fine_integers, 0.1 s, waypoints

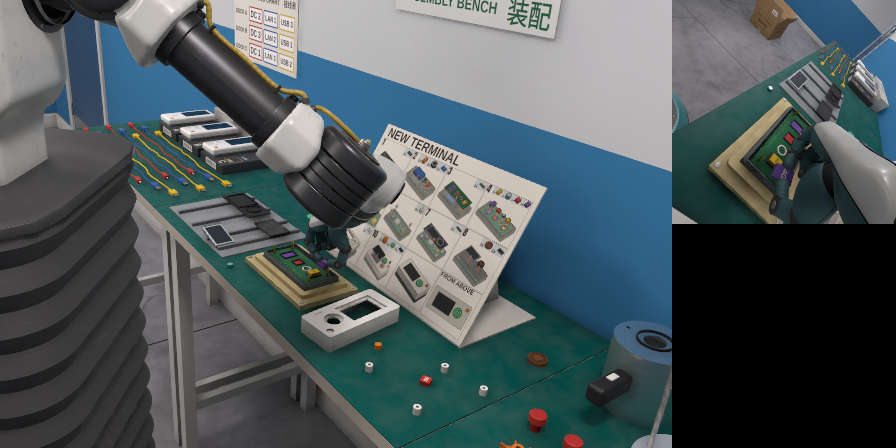R 336 -410 56, 0 -1 -100, 64 77 0, 6, tips 17 32 107, 18 60 108, 7 45 63, -11 43 56, -22 42 51. Base. Camera -742 -499 625, 91 6 -41, 9 -99 5
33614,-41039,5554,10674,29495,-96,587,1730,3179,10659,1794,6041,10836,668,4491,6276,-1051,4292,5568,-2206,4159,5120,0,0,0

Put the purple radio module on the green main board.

33586,-41104,5542,10885,29431,-98,0,1775,3640,10399,1905,5352,10454,668,4493,6267,-1073,4321,5522,-2132,4069,5193,4569,3725,-496
